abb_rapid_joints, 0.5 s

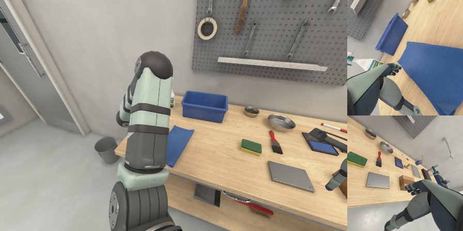R joints 140 -7 67 73 70 -20 -9, 529 56 267, 0 0 -100, 100 0 0, 81, tips 13 -10 103, 18 89 104, 3 90 105, -11 90 102. L joints 151 31 -87 130 -54 13 -50, 220 550 53, -3 7 -100, -87 -49 -1, 81, tips 13 28 93, 17 -104 94, 3 -106 95, -10 -105 93. Torso joints 735. Camera 90 82 582, 35 72 -60, 90 -43 0
T_ROB_R: MoveAbsJ [140.3,-6.7,66.6,73.5,69.6,-19.7,-9.0], vmax, fine, tool0;
T_ROB_R: g_MoveTo 80.6;
T_ROB_R: Set_thumb [12.5,-10.3,103.3];
T_ROB_R: Set_index [17.8,89.0,104.3];
T_ROB_R: Set_middle [3.3,89.6,105.3];
T_ROB_R: Set_ring [-10.6,89.9,102.2];
T_ROB_L: MoveAbsJ [151.2,31.2,-86.7,130.4,-53.9,13.0,-50.3], vmax, fine, tool0;
T_ROB_L: g_MoveTo 80.6;
T_ROB_L: Set_thumb [12.7,28.1,92.6];
T_ROB_L: Set_index [17.5,-104.4,94.2];
T_ROB_L: Set_middle [3.4,-105.7,95.0];
T_ROB_L: Set_ring [-10.4,-105.2,92.6];
Set_torso [734.8];

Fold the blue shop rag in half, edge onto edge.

T_ROB_R: MoveAbsJ [140.4,-6.8,66.7,73.4,69.6,-19.7,-9.0], vmax, fine, tool0;
T_ROB_L: MoveAbsJ [145.5,34.2,-78.5,135.8,-48.3,32.0,-51.7], vmax, fine, tool0;
T_ROB_L: Set_thumb [12.8,24.3,95.8];
T_ROB_L: Set_index [17.5,-101.3,96.7];
T_ROB_L: Set_middle [3.4,-101.7,98.0];
T_ROB_L: Set_ring [-10.4,-101.8,94.8];
